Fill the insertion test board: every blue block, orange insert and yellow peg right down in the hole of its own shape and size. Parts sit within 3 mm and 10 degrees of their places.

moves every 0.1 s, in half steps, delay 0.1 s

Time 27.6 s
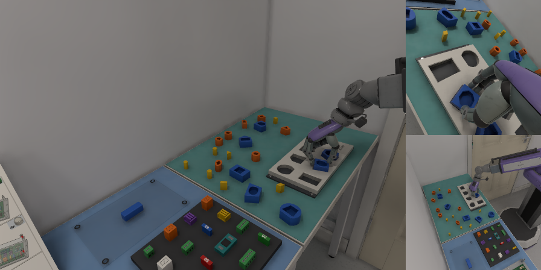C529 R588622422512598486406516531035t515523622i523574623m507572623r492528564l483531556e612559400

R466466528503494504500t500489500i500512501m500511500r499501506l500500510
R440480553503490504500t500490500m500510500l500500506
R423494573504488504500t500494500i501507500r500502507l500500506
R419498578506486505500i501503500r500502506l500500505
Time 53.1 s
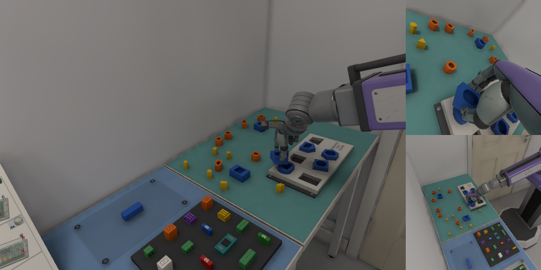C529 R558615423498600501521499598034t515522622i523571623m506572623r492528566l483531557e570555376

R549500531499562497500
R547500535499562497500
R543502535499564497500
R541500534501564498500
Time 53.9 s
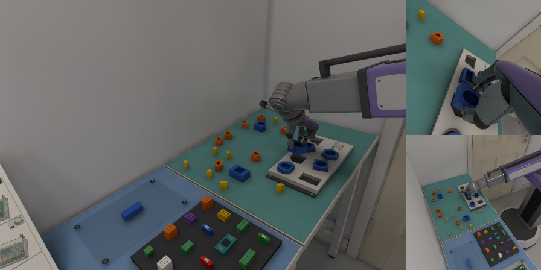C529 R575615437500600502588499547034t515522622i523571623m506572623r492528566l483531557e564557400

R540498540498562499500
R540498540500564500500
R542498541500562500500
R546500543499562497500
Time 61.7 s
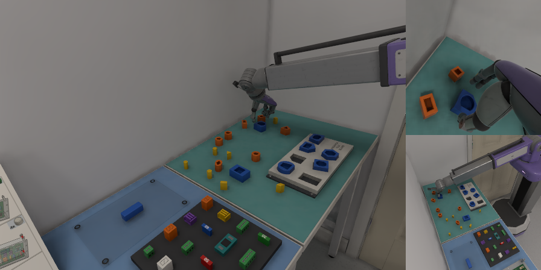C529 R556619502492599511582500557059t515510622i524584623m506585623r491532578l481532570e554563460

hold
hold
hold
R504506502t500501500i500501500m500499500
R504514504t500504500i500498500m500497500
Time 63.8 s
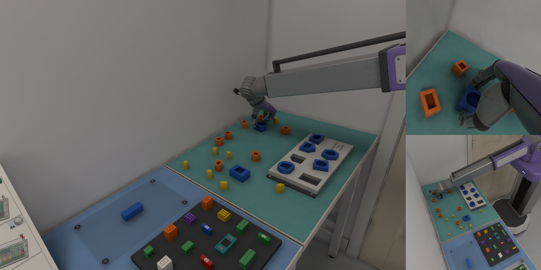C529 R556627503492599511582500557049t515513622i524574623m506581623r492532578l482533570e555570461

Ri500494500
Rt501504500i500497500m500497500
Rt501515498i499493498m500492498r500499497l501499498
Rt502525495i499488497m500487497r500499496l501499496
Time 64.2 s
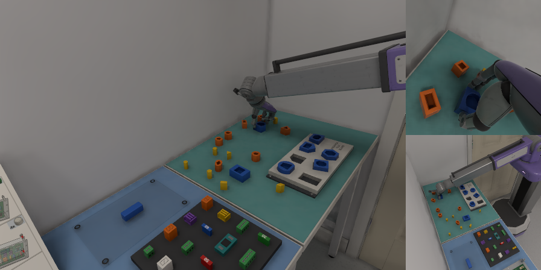C529 R556627503492599511582500557047t515513622i524571623m506580623r492532578l482532570e555570461

Rt502525494i498485497m500489497r500499496l502499496
Rt503525494i498481496m500490498r500499496l502500496
Ri498480496r500499496l502500496
Rr500499496l501499496
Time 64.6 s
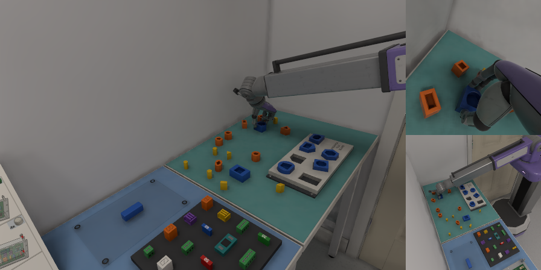C529 R556627503492599511582500557041t514517622i524572623m506574622r492531574l483531566e555570461

Rt504526493r500499496l501499496
Ri497482496r500499496l500499496
Rr500499496
R500488500r500499496l500500498
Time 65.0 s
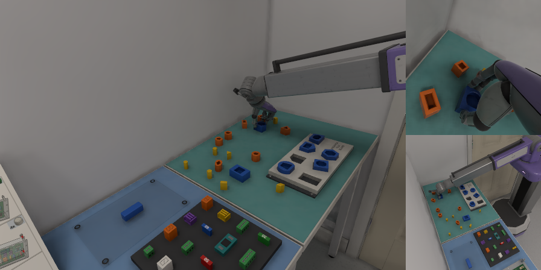C529 R556627503492599511582500557040t514517622i525571623m507573622r492529569l484530559e555570461

R498478499r500500496l500501498
R498466499
R501462498
R503472499t505526493i497481496r500500497
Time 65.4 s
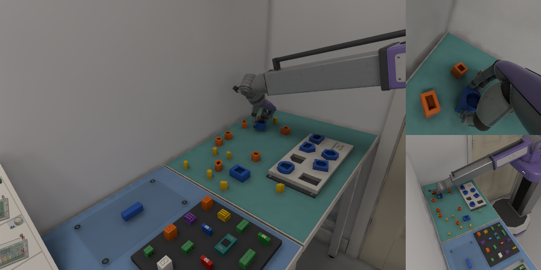C529 R556623503492599511582500557040t514516622i525571623m507573622r492529565l483531557e554565460

hold
hold
hold
R504486496500490500500
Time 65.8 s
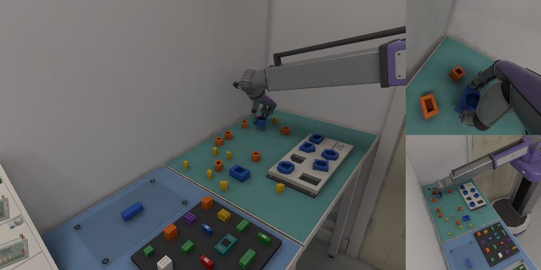C529 R556621503492599511582500557040t516516622i524571624m507573622r492529564l483531556e554564460

R506474487500476500500
R511470470502460501500
R512478454502448501500
R514488445500440500500
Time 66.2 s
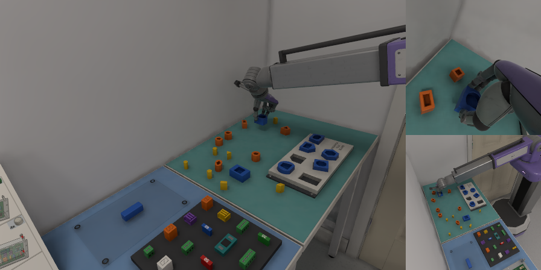C529 R557617499490599510570500571040t516516622i524571624m507573622r492529564l483531556e562560452

R516496445500438500500
R518498446500436500500
R517498448499434502500
R515496452499434502500
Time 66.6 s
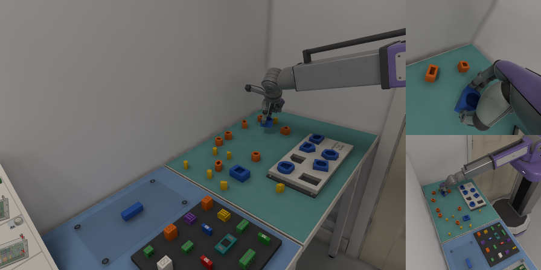C529 R559616489488599505538500592040t516516622i524571624m507573622r492529564l483531556e573559442

R516496454500436500500
R516496454500436500500t502526493m499492498
R513498455499436502500
R515498456499434502500
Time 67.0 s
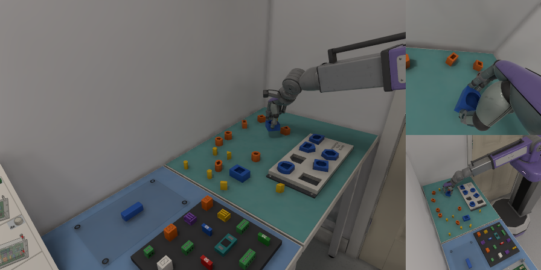C529 R563616479487599499488500599040t515516622i524571624m506573622r492529564l483531556e591558433

R513498457499434502500
R512498459499434502500
R510498458499434502500
R511498456497434501500
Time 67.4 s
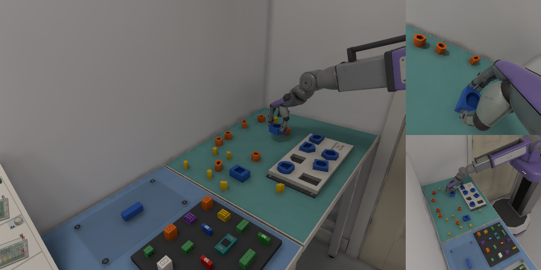C529 R565616470489599494446500584040t515517622i524571624m506573622r492529564l483531556e602558432

R513500457497436501500
R513500457497434501500
R513498457497434501500
R511498456497434501500
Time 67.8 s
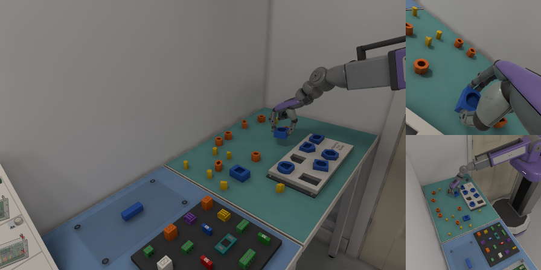C529 R567616463493599490418500557040t515516622i524571624m506573622r492529564l483531556e606558434

R512498454497434501500
R512500454497434501500
R510500453497434501500
R511500452497434501500
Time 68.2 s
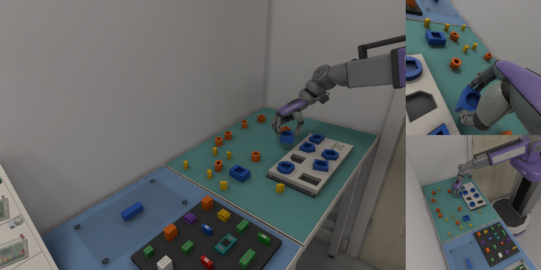C529 R569616453499599488400500510040t515517622i524571624m506573622r492529564l483531556e608558439

R513498448498432499500
R514500445498432499500
R515500443496434498500
R515504443496438498500
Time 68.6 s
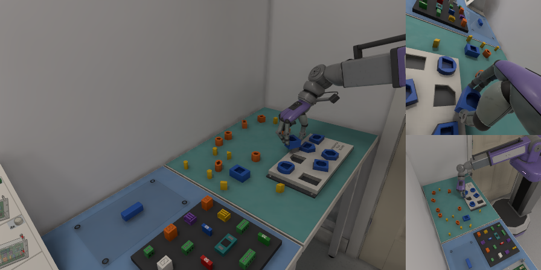C529 R571616444504599489405500470040t515517622i524571624m506573622r492529564l483531556e606558440

R513508446496444498500
R507518463498458499500
R503522481498474499500
R501518494498488499500
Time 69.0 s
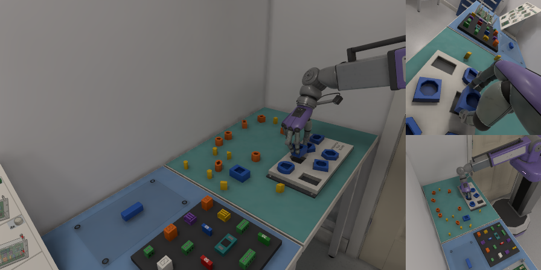C529 R573619434508599491424500435040t515517622i524571624m506573622r492529564l483531556e600561438

R501506498
hold
hold
R503500499496496503500
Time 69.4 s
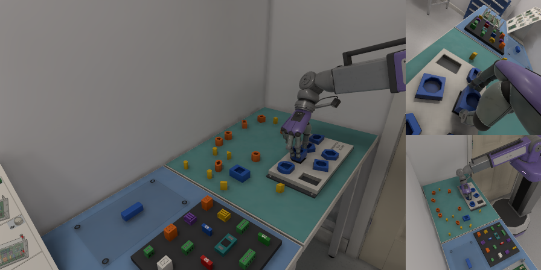C529 R573620433509599491426500433040t515517622i524571624m506573622r492529564l483531556e600562439

R503502499
R504506500496496503500
R503508499
R503512499
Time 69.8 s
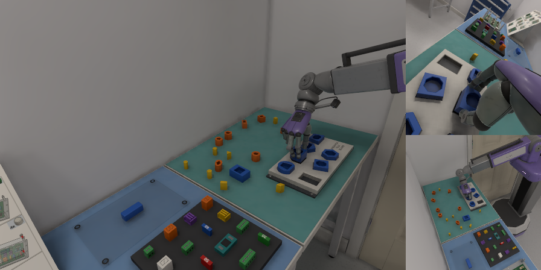C529 R573621433508599489427498431040t515517622i524571624m506573622r492529564l483531556e600564440

R501512498
R501514498
R500512500
R500508500
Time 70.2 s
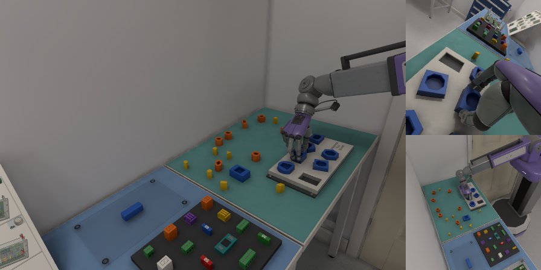C529 R574624433507599489428498431040t515516622i524571623m506573622r492529564l483531556e600567440

hold
hold
hold
R501500498t501514498i499490499m500496499r500500499
Rt501500500i500499500m500499500r500500501
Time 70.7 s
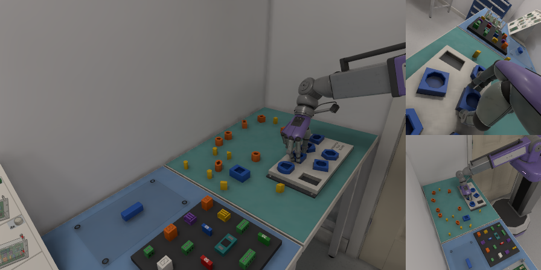C529 R573625433507599489428498431041t515516622i524571624m506573622r492529564l483531556e600567440

Rt500499500i500501500m500501500r499500500
Rr500500499
R503498499t500500499i500501500m500501500r500500499
R503492499t500499500i500501500m500501500
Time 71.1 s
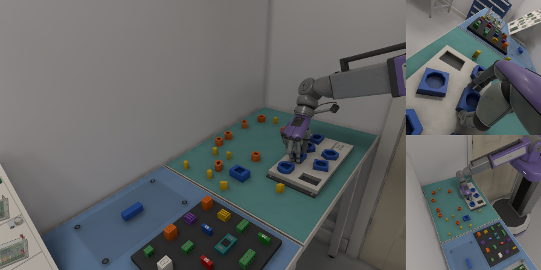C529 R573625433508599489428498431044t515514622i524573624m506574622r492529564l483531557e600567440

R502478501t500495500i500505499m500505500r500500501
R496464500t500493500i500509499m500509500r500500503l500500502
R466466492502500501500t500495500i500510499r499501509l500500508
R432476484504500502500t501500500i500506500l500499508
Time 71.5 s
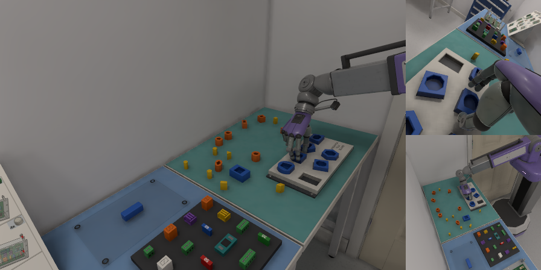C529 R573621433507599489428498431057t515509622i524580623m506581623r492529567l483531558e598563439

R406488478505502503500t500503500l500501508
R399494474506502505500t500503500r500501503
R397498473508502506500t500502500r500501503l500501505
R399500474508502506500r500501503
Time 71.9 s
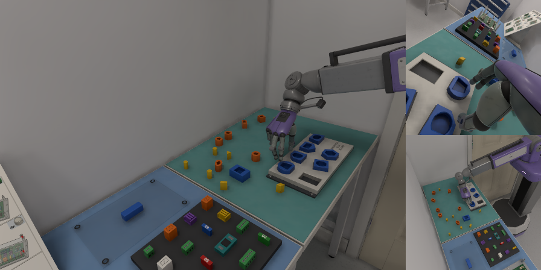C529 R557619429506599492427499431058t515510622i524584623m506583623r492530575l483531566e586561435

R397500473507502508500
R398498471507502508500l500501502
R402498471506502505500
R413502477504502504500
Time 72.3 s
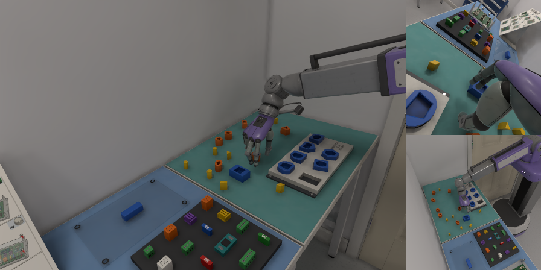C529 R534619423502600498426500432057t515511622i524584623m506583623r492531578l482532570e566561428

R435508483
R460512491503500504500
R482508496
hold
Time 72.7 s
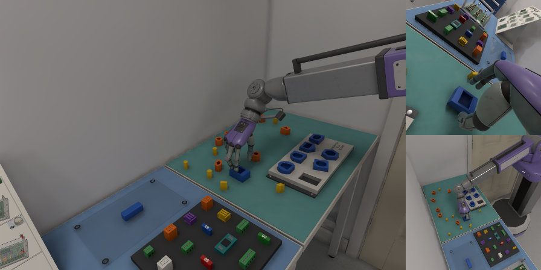C529 R521620420501600500426500433057t515511622i524584623m506583623r492531578l482532570e558562426

hold
hold
R501514503t500503500i500497500m500497500
R501528503501502503500t500505500i500496500m500495500
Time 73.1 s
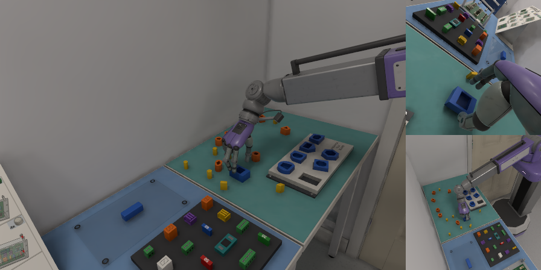C529 R521621420500600500426500433056t515512622i524583623m506583623r492531578l482532570e558563426

R499532502i500496500
R500524500i500496500
R500514500
Rt500498500i499500500
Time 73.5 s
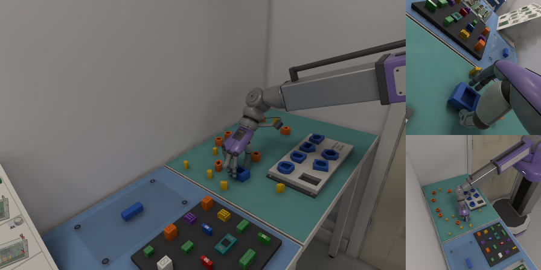C529 R521627421500600500426500433047t515516622i524579623m506579623r492531578l482532570e558568426

R503498499t500505499i500497500m500496500r500500498l500500499
Rt500499500i500499500m500499500r500500499l500500501
Rt500499500
Rt500506499i500496499m500497499r500500499l501500500
Rt500502500i500496500m500497500r499500500l500501501
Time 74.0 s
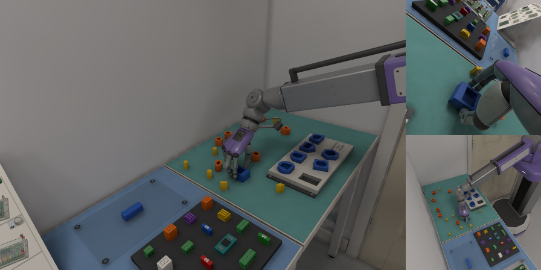C529 R521627421499600500426500433045t515517622i524577623m506577623r492531578l482532570e558568426

Rt500504500i500495500m500496500r499500500
Rt500503501m501497501
Ri500495500m501496500
Rt500499500i500501500m500496500r501500500
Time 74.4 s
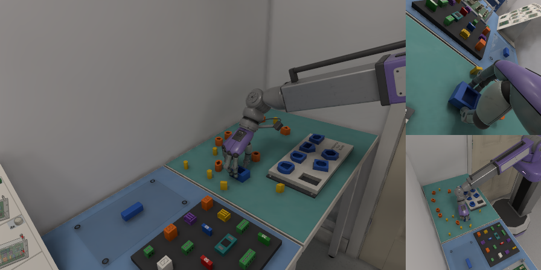C529 R521627421499600500426500433037t515521622i524572623m506573623r491532578l481532570e558568426

Rt500508498i499496499r501500499l501500500
Rt501518495i499492499m499493498r501499496l502499497
Rt502527491i499487497m500489496l502499496
Rm500488496r500499496l502499496
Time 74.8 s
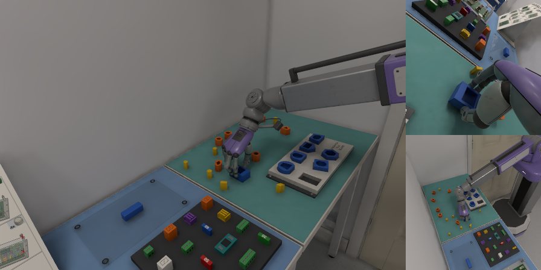C529 R521627421499600500426500433034t515522622i524571623m506571623r492531576l483532568e558568426

Rt503526491i499486497m500487495r500499496l502499496
Rt503526492r500499496l501499496
R502488501r500499496l501499496
R502478501m499487496r500499496l501499496
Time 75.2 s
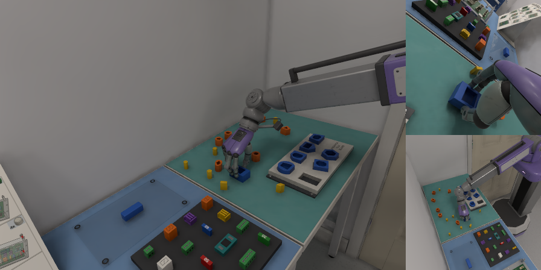C529 R521627421499600500426500433033t515522622i524570623m507571622r492530572l484530563e558568426

R504466500r500499496
R504464500r500499496l500500498
R503472499r500499496
hold
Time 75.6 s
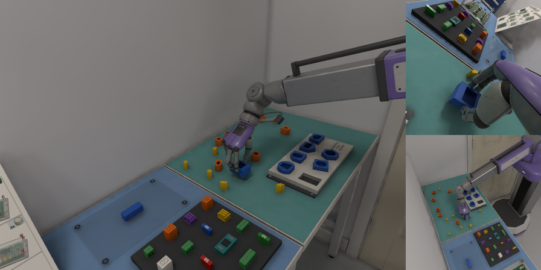C529 R521621421499600500426500433033t515522622i524571623m507571623r492528568l484530559e558563426

Rr500500496l500501499
hold
hold
R509482500
R520468496
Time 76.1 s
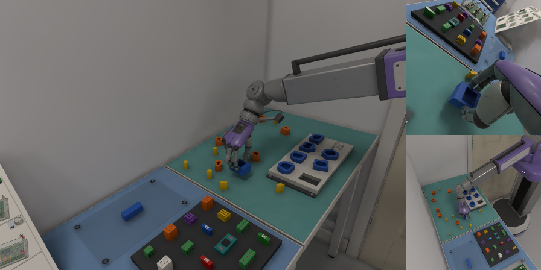C529 R521621421499600500426500433033t515523622i524571623m507571623r492528565l483530557e558563425

R551466487500498500500
R580476478
R603486473500498500500
R611496470500496500500
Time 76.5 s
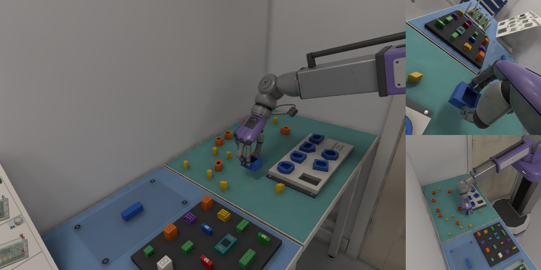C529 R535615417499600500426500432033t515523622i524571623m507571623r492528565l483530557e571557421

R613500471
R611502470500496500500
R607500473
R605500474498496499500
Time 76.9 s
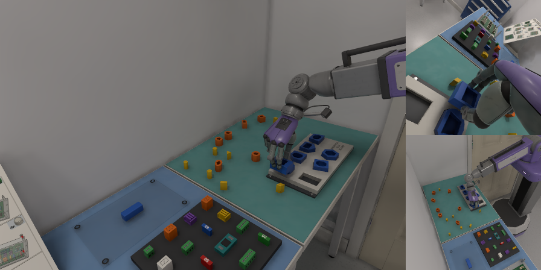C529 R554615412498600501428499431033t515523622i524571623m507571623r492528565l483530557e587557416

R593506475
R575514479
R547524487501498498500
R523526494
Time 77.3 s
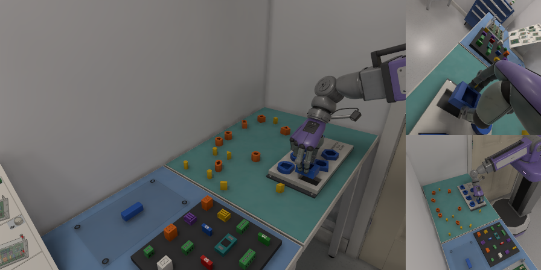C529 R572618407498600500429499430033t515523622i524571623m507571623r492528565l483530557e604558410

R507518499t504526491i498486497r499501498l501501500
hold
hold
hold
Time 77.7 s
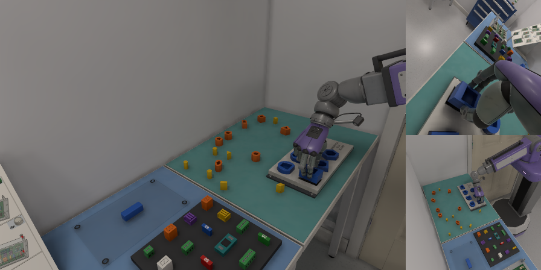C529 R572620407499600500429499430033t516522622i524571623m507571623r492529564l483531557e605560410

R502502501498498499500
R502506501497496501500
R502508501
R502510501
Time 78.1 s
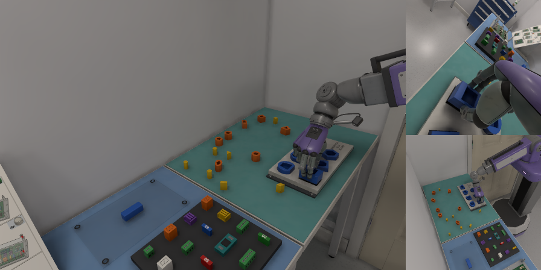C529 R572621407499600499430498428033t516522622i524571623m507571623r492529564l483531556e604561411

R502512501
R502512501
R503512499
R503512499
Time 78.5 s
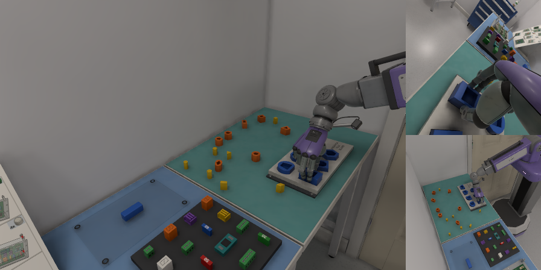C529 R573624407499600499430498428033t516522622i524571623m507571623r492529564l483531556e604564411

hold
hold
hold
R502500501t501514497i499493499m500493498r500500499l500500501
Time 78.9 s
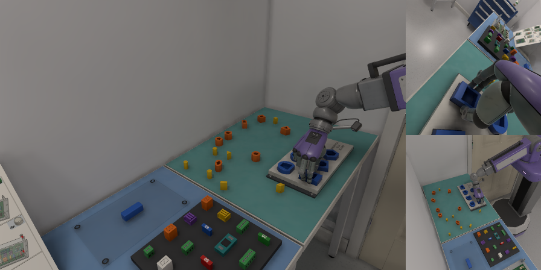C529 R573625407499600499430498428033t516522622i524571623m507571623r492529564l483531557e604565411

R502502501t500501500i500501500m500501500r500500501l500500501
R503500499t500499500r499500500l501500500
Rr500500499l501500500
R502498501t500499500i500499500m500500499r500500499
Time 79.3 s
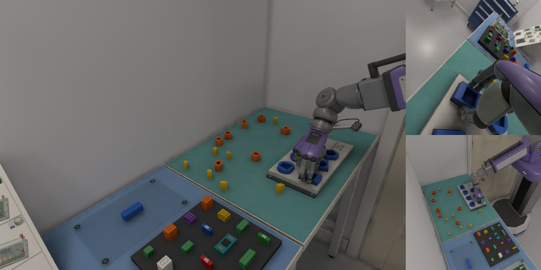C529 R573625407499600499430499428037t516521622i524573623m507573623r492529565l483531557e605565411

R502494501t501499500i500501500m500501500
R499484502t501495500i500505500m500505500r500500501l500500501
R499474502t500493500i500509500m500507500r500500505l500500502
R500470500t499495500i500506500m500505500r500499506l500500508
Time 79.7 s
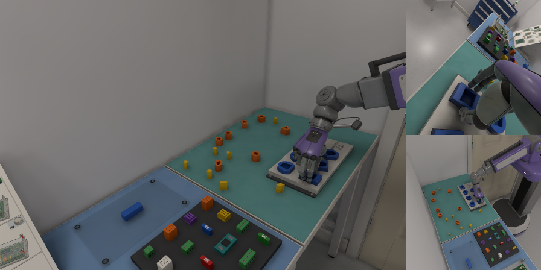C529 R573623407498600499430498428046t516517622i524578623m507578623r492529566l483531557e604562412

R501474498t499498500i500502500r499501508l500501510
R500484500r499501505l500500506
Rr500501503
R502498501r500501503l500501502
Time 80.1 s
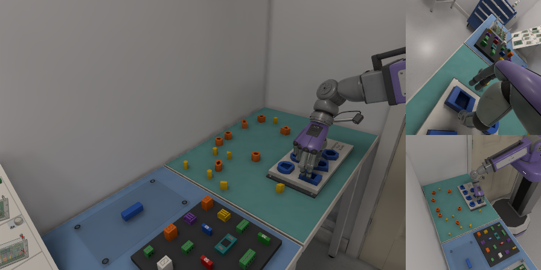C529 R572619407499600499430498428050t515515622i524580623m507580623r491530574l483531565e605560411

Rl499501504
Rr500501503l500501505
Ri499501500l500501502
Rt500494501i498507500m499491497l500500502
Rt499486501i495516498m498475488l500500501
Rt500480500i495520496m499463474
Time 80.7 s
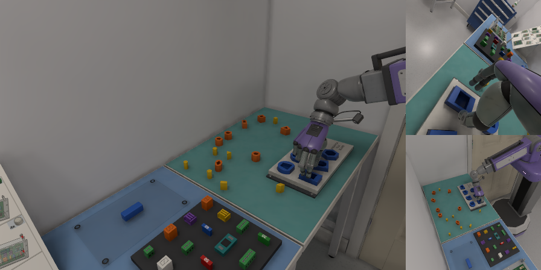C529 R573619407499600499430498428051t515513622i523582623m506578622r492531578l482532570e605559411

Rt500482499i494516496m500471472
Rm501484482
Rm501494492
Rt500498500m501496493
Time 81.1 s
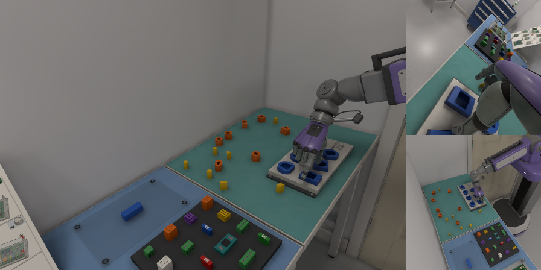C529 R573619407499600499430498428064t515492622i516603619m505540594r492531578l482532570e605559411

hold
R495496506500502500500t500504500i500497501
R485488517500506500500t500508500i499494502
R467484535500514500500t500511500i499491503
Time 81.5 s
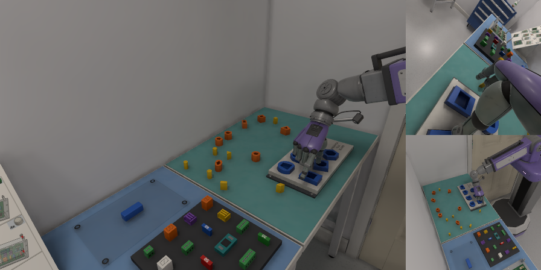C529 R572619407499600499430498429063t515491622i516603619m506536587r492531578l482532570e604559412

R450488555500522500500t500511500i499490503
R433494572500530500500t500511500i500490502
R423498578500536500500t500511500i500490502
R420498579502540501500t500509500i500489501
